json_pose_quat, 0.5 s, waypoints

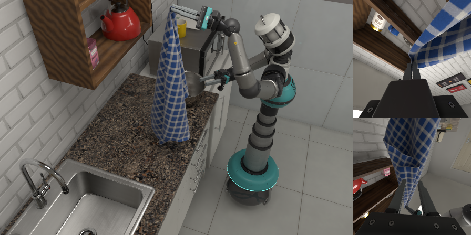R 334 274 1239, 50 84 23, -86 51 0, 32. L 434 428 1674, 95 19 26, 7 67 -74, 2. Camera 8 1523 2241, 25 -67 -70, -93 -36 0
{"right": {"position": [0.334, 0.274, 1.239], "rotation": [0.681, -0.309, 0.540, 0.385], "gripper": 0.032}, "left": {"position": [0.434, 0.428, 1.674], "rotation": [0.748, -0.309, 0.524, -0.264], "gripper": 0.002}}

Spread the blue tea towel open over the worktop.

{"right": {"position": [0.333, 0.278, 1.241], "rotation": [0.683, -0.313, 0.517, 0.410]}, "left": {"position": [0.435, 0.424, 1.674], "rotation": [0.775, -0.202, 0.580, -0.148], "gripper": 0.000}}
